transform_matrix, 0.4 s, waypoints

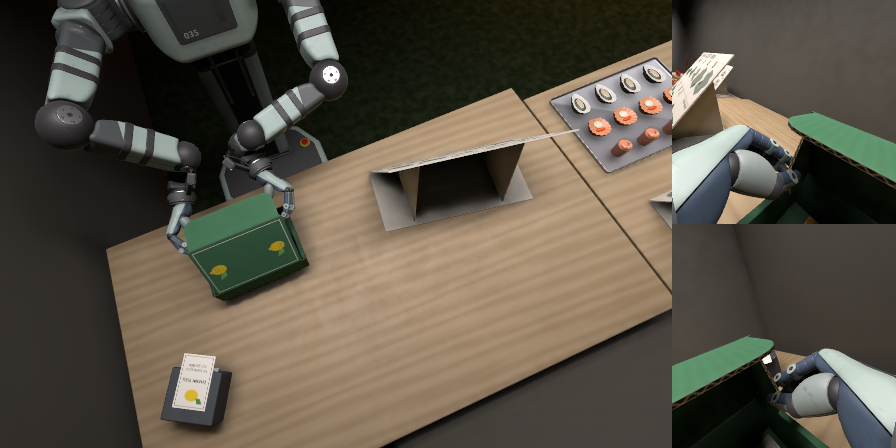R 568 -204 921, 84 37 -40, 44 -89 9, 0, tips 13 35 105, 21 49 107, 4 44 104, -10 46 101. L 563 1 923, 85 -35 -40, -42 -90 -10, 0, tips 13 -34 104, 17 -49 106, 4 -45 104, -10 -39 101. Base. Camera 942 61 1732, -36 7 -93, 35 93 -6
right matrix: 0.322 0.441 0.838 0.568 0.255 -0.893 0.371 -0.204 0.912 0.094 -0.400 0.921; gripper: 0.000; thumb: 0.013 0.035 0.105; index: 0.021 0.049 0.107; middle: 0.004 0.044 0.104; ring: -0.010 0.046 0.101
left matrix: 0.326 -0.421 0.846 0.563 -0.254 -0.901 -0.351 0.001 0.911 -0.100 -0.401 0.923; gripper: 0.000; thumb: 0.013 -0.034 0.104; index: 0.017 -0.049 0.106; middle: 0.004 -0.045 0.104; ring: -0.010 -0.039 0.101
base: 0.000 0.000 0.000

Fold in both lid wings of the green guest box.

right matrix: 0.280 0.469 0.838 0.560 0.275 -0.875 0.398 -0.201 0.920 0.120 -0.374 0.905; thumb: 0.013 0.049 0.100; index: 0.016 0.029 0.099; middle: 0.004 0.042 0.103
left matrix: 0.282 -0.447 0.849 0.557 -0.274 -0.886 -0.375 0.000 0.919 -0.127 -0.372 0.908; thumb: 0.011 -0.045 0.099; index: 0.017 -0.037 0.102; middle: 0.004 -0.042 0.103; ring: -0.010 -0.040 0.101
